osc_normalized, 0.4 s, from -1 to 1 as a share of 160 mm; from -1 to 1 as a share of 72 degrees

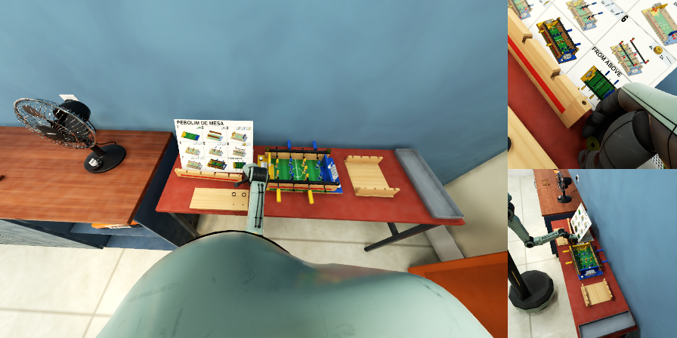R 583 -202 19, 0 -1 -100, 99 -16 1, 20, tips 20 38 148, 31 75 149, 8 79 150, -14 52 67. Base. Head -23 54. Camera 98 -28 831, 55 -23 -80, -38 -92 0

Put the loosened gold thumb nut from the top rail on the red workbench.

[0.000, 0.000, 0.000, 0.000, 0.000, 0.000, 0.19, -0.010, -0.090, 0.003, 0.000, 0.052, 0.006, 0.000, 0.034, 0.001, 0.001, -0.026, 0.063, 0.000, 0.000, 0.000, 0.000, 0.000]
